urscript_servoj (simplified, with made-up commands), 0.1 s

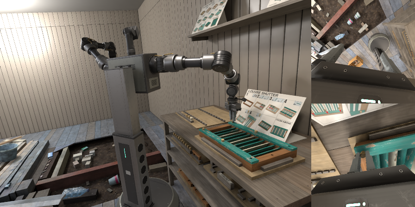R joints 86 93 -119 94 -57 -2 -50, 268 -664 99, 0 0 -100, -64 -77 0, 16. L joints 2 129 7 122 -73 37 130, 335 494 467, 0 0 -100, 0 -100 0, 110. Torso joints 884. Base. Camera -1005 -881 560, 80 54 -24, 54 -84 -11
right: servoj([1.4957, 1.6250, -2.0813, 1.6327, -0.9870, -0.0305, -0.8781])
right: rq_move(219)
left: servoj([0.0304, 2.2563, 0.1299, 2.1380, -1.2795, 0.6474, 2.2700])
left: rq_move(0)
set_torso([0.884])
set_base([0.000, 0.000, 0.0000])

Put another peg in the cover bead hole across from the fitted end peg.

right: servoj([1.4915, 1.6205, -2.0873, 1.6266, -0.9771, -0.0247, -0.8801])
right: rq_move(255)
left: servoj([0.0267, 2.2599, 0.1346, 2.1381, -1.2779, 0.6497, 2.2738])
set_base([0.000, 0.000, 0.0005])
